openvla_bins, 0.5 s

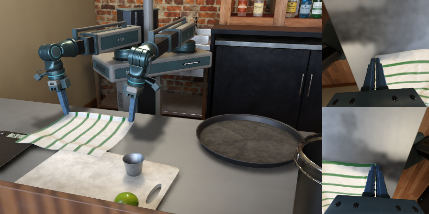R -377 16 1217, 15 93 34, 28 -37 89, 2. L -111 42 1151, -15 90 40, -28 35 -90, 2. Camera 1407, 0 -93 -38

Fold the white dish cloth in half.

138 103 162 125 145 92 8 141 104 161 141 114 163 2
